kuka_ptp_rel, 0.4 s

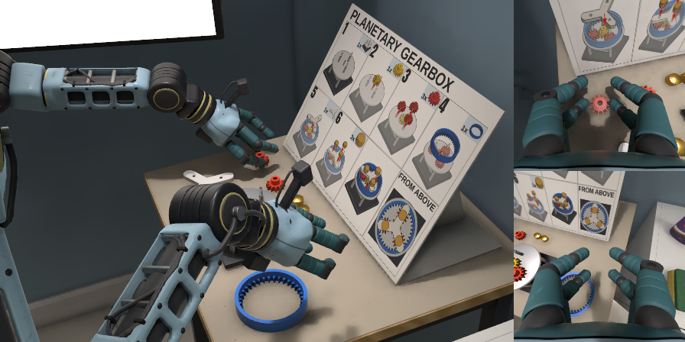R joints -12 38 -19 131 9 -59 120, 461 -192 146, 73 16 -67, 21 -98 0, 26, tips 19 -21 131, 19 21 131, -19 21 131, -19 -21 131. L joints 10 29 -28 90 24 -39 98, 568 194 35, 68 -24 -69, -33 -95 0, 30, tips 19 23 131, 19 -23 131, -19 -23 131, -19 23 131. Torso joints 767. Base. Camera 116 -762 763, 33 73 -59, 89 -46 -7

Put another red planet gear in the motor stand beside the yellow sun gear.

R: GRIP(26.1)
L: GRIP(17.0)
L: SET_thumb({thumb_x 0.0, thumb_y -7.7, thumb_z 0.8})
L: SET_index({index_x 0.0, index_y 8.1, index_z 0.3})
L: SET_middle({middle_x 0.0, middle_y 8.1, middle_z 0.3})
L: SET_ring({ring_x 0.0, ring_y -8.2, ring_z 0.3})
